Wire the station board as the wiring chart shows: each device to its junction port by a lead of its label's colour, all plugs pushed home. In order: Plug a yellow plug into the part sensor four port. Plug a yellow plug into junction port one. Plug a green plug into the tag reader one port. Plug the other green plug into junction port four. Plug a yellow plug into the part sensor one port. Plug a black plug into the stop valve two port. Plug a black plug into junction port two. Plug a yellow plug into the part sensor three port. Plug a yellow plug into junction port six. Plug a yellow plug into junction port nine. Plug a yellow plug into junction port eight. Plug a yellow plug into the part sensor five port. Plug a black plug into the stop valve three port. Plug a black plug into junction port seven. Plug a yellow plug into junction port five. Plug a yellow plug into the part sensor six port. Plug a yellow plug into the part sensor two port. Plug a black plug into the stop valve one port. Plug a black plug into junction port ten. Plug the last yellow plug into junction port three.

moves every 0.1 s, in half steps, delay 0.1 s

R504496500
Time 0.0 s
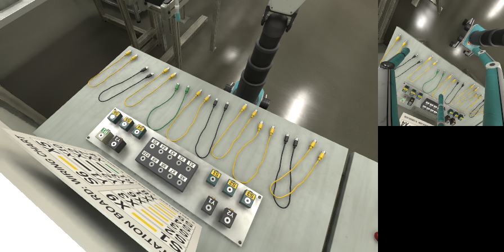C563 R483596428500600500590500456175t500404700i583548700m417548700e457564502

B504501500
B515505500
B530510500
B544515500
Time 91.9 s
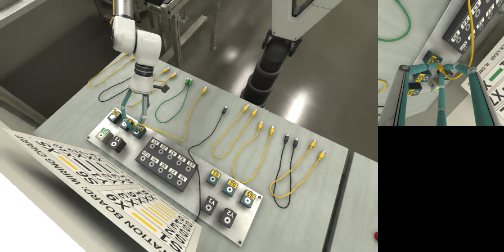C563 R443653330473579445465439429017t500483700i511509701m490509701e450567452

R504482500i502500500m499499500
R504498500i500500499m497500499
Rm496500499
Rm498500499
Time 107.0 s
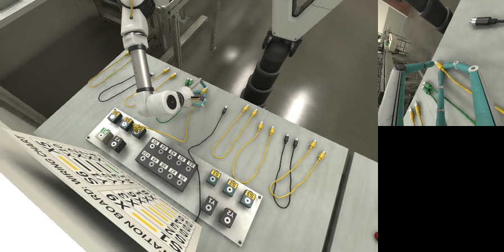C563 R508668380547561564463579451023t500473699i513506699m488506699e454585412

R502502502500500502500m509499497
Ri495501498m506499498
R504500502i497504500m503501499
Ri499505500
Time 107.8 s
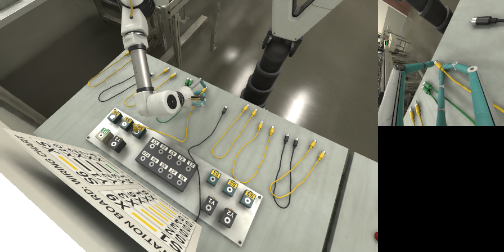C563 R508668380547561563463579451019t500473699i510506699m492506699e454585412

Ri503505502m502501500
Rm501501500
Ri504505502
Rm500501500
Ri504505502
Ri494501500m508497497
Rm507496497
Rm507496497
Ri496502499m507496497
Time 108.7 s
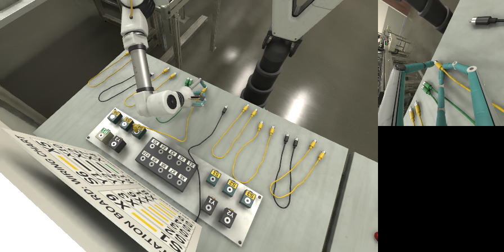C563 R507668380547561563463579451018t500473699i510505700m493504698e454585412

hold
Rm508498497
Ri496502500m508500498
Rm509501498
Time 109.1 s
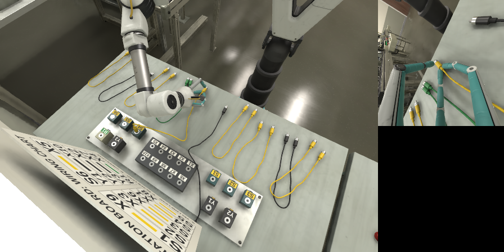C563 R507668380547561563463579451017t500473699i510504699m494502697e454585412

Ri497501500m509502498
hold
hold
hold
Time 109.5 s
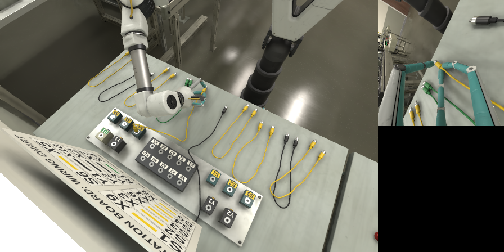C563 R507668380547561563463579451017t500473699i511504700m495504697e454585412

R502494500
R502490500
R502482500
R504478500
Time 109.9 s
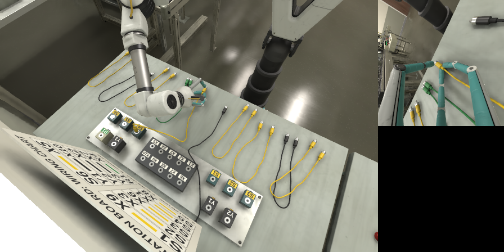C563 R507667380547561563463579451018t500473699i513505701m496504697e453585412

R504470500i494499498m506499498
R504466500i494498498
R502458498i495499499m505499499
R502456498
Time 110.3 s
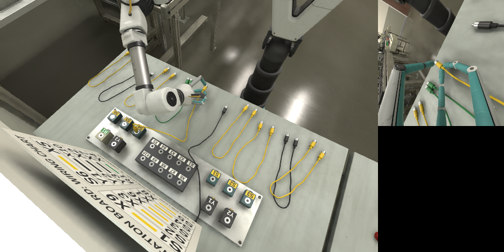C563 R508663380547561563463579451018t500473699i513506701m497504697e453583413

R502466498i496499499
hold
hold
hold
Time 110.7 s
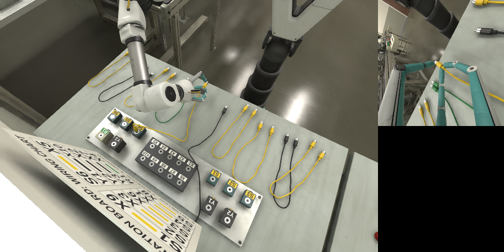C563 R508658380547562563463579451019t500473699i514506701m497504698e452581414

hold
Ri491498497m498497501
Rm498494501
Rm500494501
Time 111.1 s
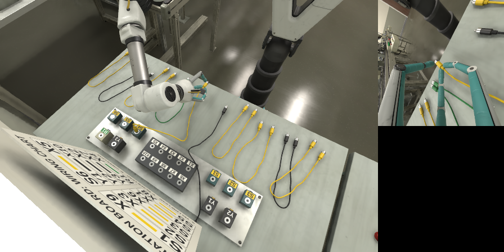C563 R507658380547561563463579451018t500473699i511505700m494502699e452581414

Rm503498500
Ri495499498m505503500
Ri494499498m504504500
hold
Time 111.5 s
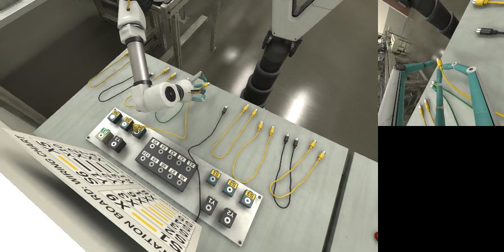C563 R507658380547561563463579451017t500473699i508506699m493500700e452581414

hold
hold
R502508498
R500518496
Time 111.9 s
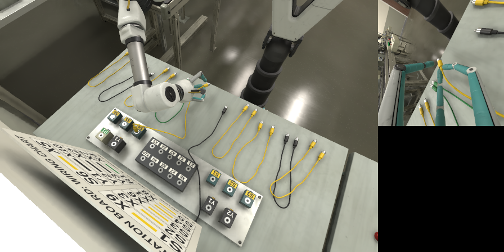C563 R507658380547561563463579451017t500473699i508506699m492501701e452581414

R499528494
R497532492
R497530494
R499526494
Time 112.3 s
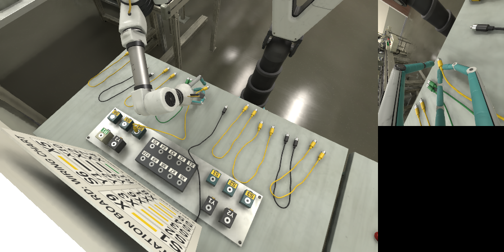C563 R507663378547561564463579451017t500473699i508506699m492501701e453583413

R500518496
R504512498
R504506500
hold
